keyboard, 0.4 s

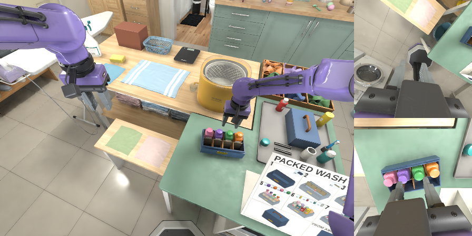R 240 586 425, 0 100 1, 98 1 -20, 46. L -226 350 324, 1 100 0, 100 -1 0, 35. Base. Head 0 52. Camera 740, 0 79 62, 100 0 0

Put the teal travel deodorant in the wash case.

R> d66 r29 w3 q13
